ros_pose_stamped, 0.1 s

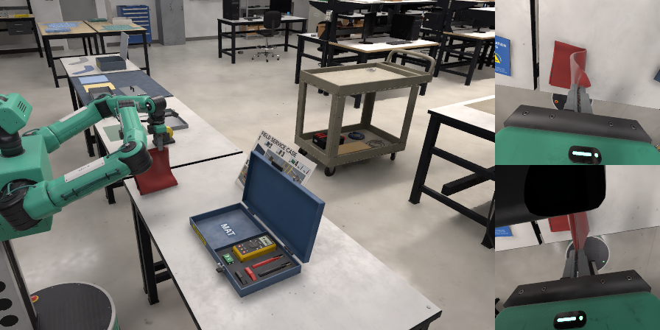R 490 93 209, 0 0 -100, 10 -100 0, 4. L 612 99 211, -1 -1 -100, 9 -100 0, 4. Base. Camera 319 -1487 942, 38 80 -46, 91 -42 2
right_pose: {position: {x: 0.4897, y: 0.0927, z: 0.2094}, orientation: {x: 0.999, y: 0.048, z: 0.001, w: 0.002}}
right_gripper: {position: 0.0040}
left_pose: {position: {x: 0.6123, y: 0.0992, z: 0.2105}, orientation: {x: 0.999, y: 0.043, z: -0.004, w: 0.003}}
left_gripper: {position: 0.0035}
base: {forward: 0.0000, left: 0.0000, turn_left: 0.000}

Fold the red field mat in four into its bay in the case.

right_pose: {position: {x: 0.4892, y: 0.0927, z: 0.2090}, orientation: {x: 0.999, y: 0.048, z: 0.000, w: 0.000}}
right_gripper: {position: 0.0020}
left_pose: {position: {x: 0.6133, y: 0.0993, z: 0.2104}, orientation: {x: 0.999, y: 0.043, z: -0.002, w: 0.002}}
left_gripper: {position: 0.0024}
base: {forward: 0.0000, left: -0.0001, turn_left: 0.000}
